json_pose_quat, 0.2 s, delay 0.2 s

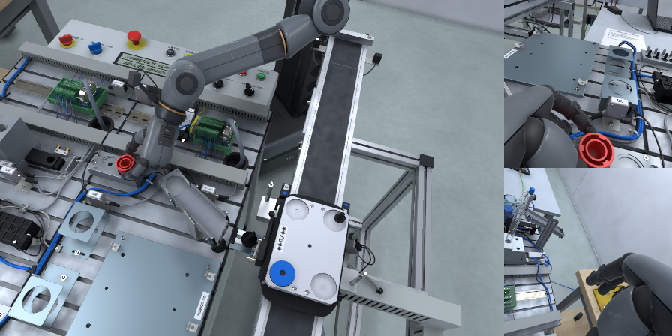R 606 3 1234, 0 0 -100, 100 0 0, 96, tips 17 -13 122, 29 106 124, 6 107 125, -18 107 121. L 698 422 840, 59 -30 -75, -30 -94 13, 21, tips 17 -19 123, 26 -71 125, 6 -44 67, -13 -41 59. Camera 710 878 1514, -31 -42 -85, -87 49 8
{"right": {"position": [0.606, 0.003, 1.234], "rotation": [0.000, -0.707, -0.708, 0.000], "gripper": 0.096, "thumb": [0.017, -0.013, 0.122], "index": [0.029, 0.106, 0.124], "middle": [0.006, 0.107, 0.125], "ring": [-0.018, 0.107, 0.121]}, "left": {"position": [0.698, 0.422, 0.840], "rotation": [0.117, 0.927, -0.121, 0.336], "gripper": 0.021, "thumb": [0.017, -0.019, 0.123], "index": [0.026, -0.071, 0.125], "middle": [0.006, -0.044, 0.067], "ring": [-0.013, -0.041, 0.059]}}

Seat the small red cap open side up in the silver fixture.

{"left": {"position": [0.699, 0.421, 0.837], "gripper": 0.006, "thumb": [0.018, -0.024, 0.123], "index": [0.026, -0.066, 0.124], "middle": [0.006, -0.044, 0.068]}}
